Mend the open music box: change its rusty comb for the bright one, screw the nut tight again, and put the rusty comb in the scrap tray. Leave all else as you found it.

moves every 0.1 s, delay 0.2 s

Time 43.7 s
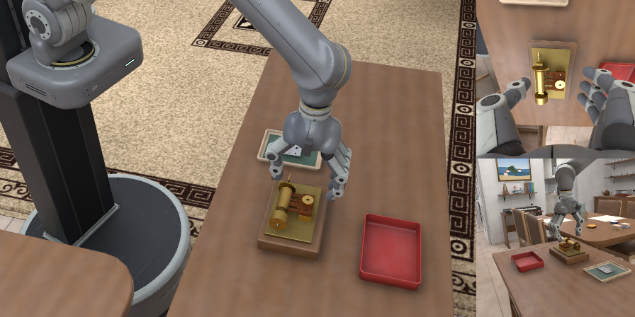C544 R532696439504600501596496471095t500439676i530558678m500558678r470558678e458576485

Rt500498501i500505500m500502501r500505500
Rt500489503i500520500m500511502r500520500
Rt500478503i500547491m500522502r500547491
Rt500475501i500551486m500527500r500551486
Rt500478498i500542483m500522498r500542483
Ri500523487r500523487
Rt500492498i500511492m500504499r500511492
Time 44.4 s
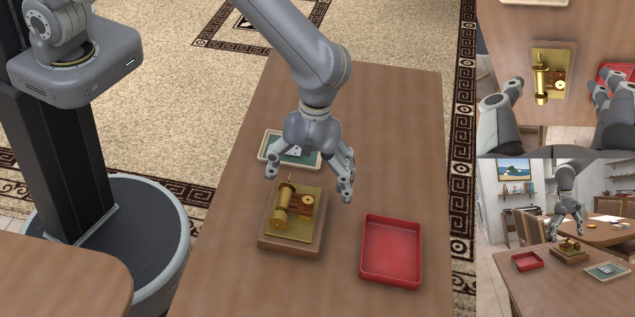C544 R532696439504600501596496471134t500421679i530598673m500579680r470598673e458575485

Ri500507494r500507494
Rt500499499m500499500
R499501501499505500500t500509500m500491500
R500501499499513500500t500512500m500488500
R501501499500517500500t500510499m500489499
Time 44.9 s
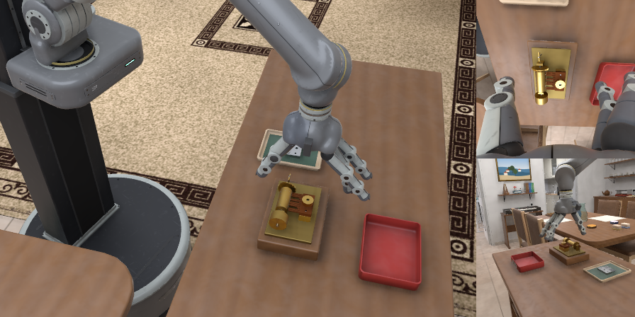C544 R532696439504600501596496471152t500407676i530623658m500590678r470623658e458575485

R501502499500518500500t500508499m500490499
R500502499500518500500t500507499m500489499
R500501499500518499500t500507500m500488500
R500500499500518500500t500507500m500488500
R500501499500518500500t500507499m500487500
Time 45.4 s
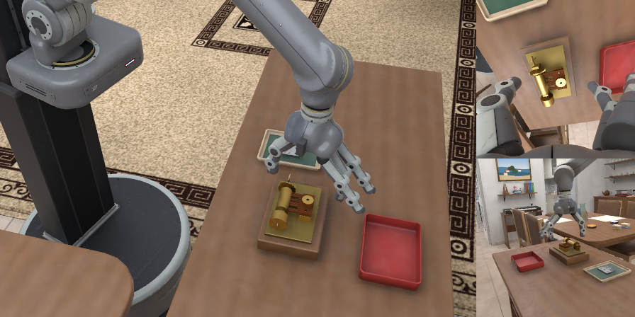C544 R533696439504600499582496443127t500422676i530624657m500573678r470624657e460577487

R500501498500518500500t500507499m500488500
R500501499500518500500t500508499m500488500
R500500499499518500500t500509500m500488500
R500501499499518500500t500509500m500488500
R500501499500518499500t500510500m500488500
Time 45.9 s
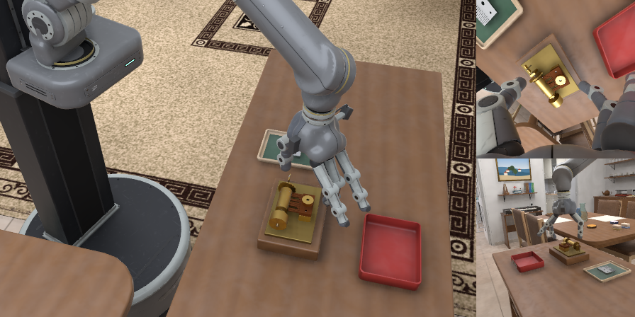C544 R534697438503600498557497418099t500432676i530624657m500555678r470624657e462578489

R499502499500518499500t500510500m500488500
R499501498500518500500t500510500m500489500
R499501499500518500500t500510500m500495500
R500501499500518500500t500512500m500496500
R500501499500518500500t500512500
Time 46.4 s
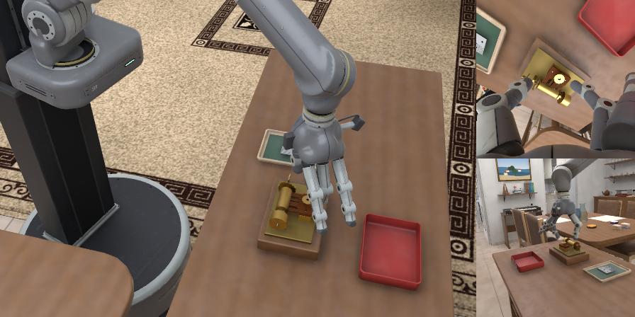C544 R535697437502600497525496403070t500444676i530624657m500537678r470624657e464579491

R500501499499518500500t500512500m500498500
R500501499500518500500t500507500m500499500
R500501499500518500500t500509498i500497502m500484496r500497502
R500502499500518500500t500503500i500501500m500499500r500501500
R499501500500512500500t500505500i500501500m500493499r500501500
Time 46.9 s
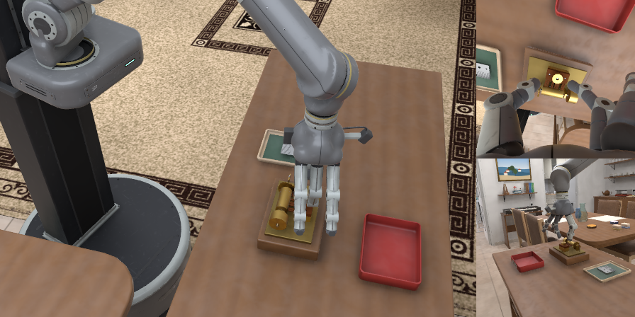C544 R537697435501600496486496401050t500460676i530624657m500533678r470624657e467582493

R499500500499505500500t500502501m500508502
Rm500505501
hold
Ri500502498r500502498
R498501501500505500500i500502498r500502498
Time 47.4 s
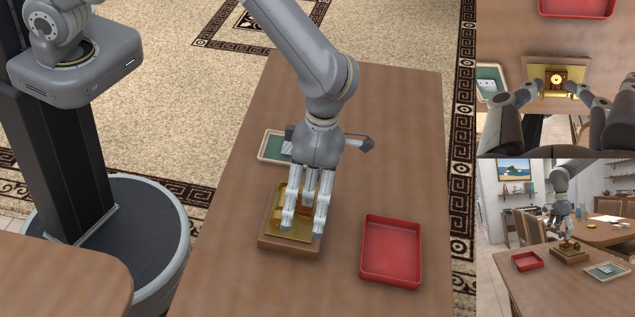C544 R537698435500600496471496405043t500465676i530624658m500530678r470624658e468582494

R498501501500512500500
R498501501500517500500
R498502501500519500500i500503497r500503497
R499502502500518499500
R499501502500518500500
